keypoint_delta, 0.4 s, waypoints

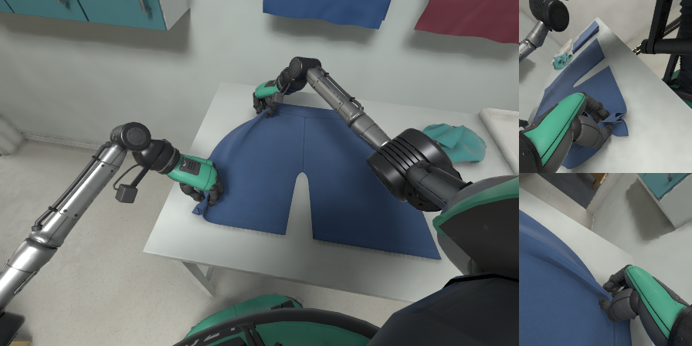R 37 493 593, 5 99 9, -85 0 53, 0, tips 15 42 121, 20 58 125, 4 57 125, -13 53 122, -28 54 109. L -113 492 269, 2 100 0, -100 2 3, 0, tips 15 -40 122, 22 -56 125, 4 -56 125, -13 -51 122, -28 -53 109. Base. Head -20 49. Camera 508, 3 81 58, 100 -4 0

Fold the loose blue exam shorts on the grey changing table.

R503488501499500501507501496t503521491i500484495m501493497r500499500l500499500 L508465501505500500496500500t503476489i498516494m501509496r500502500l500501500
